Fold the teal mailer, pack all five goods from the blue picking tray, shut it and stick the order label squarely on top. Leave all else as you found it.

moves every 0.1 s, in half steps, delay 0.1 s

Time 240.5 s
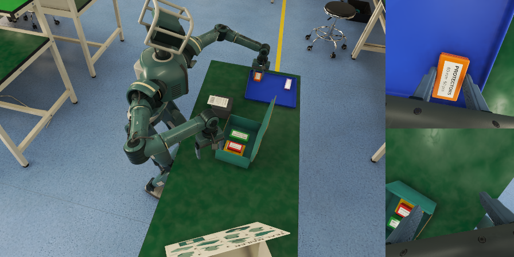C549 R529752437509599496411507456099e455712407 L619804635498600498403498526045e548728647

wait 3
L502498501
L500490500
L500464494500498500500
L494440482500494500500
L482436445500482500500
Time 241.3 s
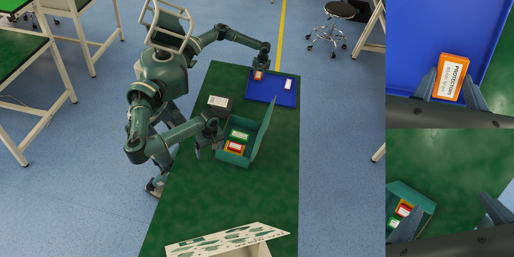C549 R529752437509599496411507456099e455712407 L619798634498600498403499525045e547727648

L468446409500470500500
L465460388499464502500
L464474379499460502500
L458480374499460502500
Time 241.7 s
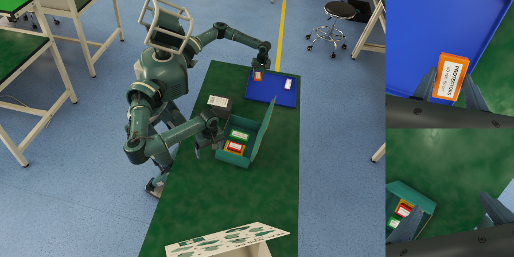C549 R529752437509599496411507456099e455712407 L611788614499600498400499502045e546726648

L451480373499458502500
L455478374499458502500e541498461
L459480373499460502500
L457480376500460500500
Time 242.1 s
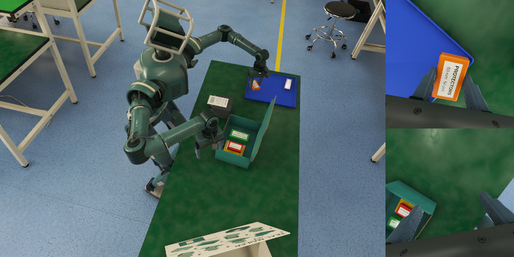C549 R529752437509599496411507456099e455712407 L601783585500600497404499471045e554726642

L451484379500458500500
L453490380499458502500
L455496380499458502500
L455500374499458502500
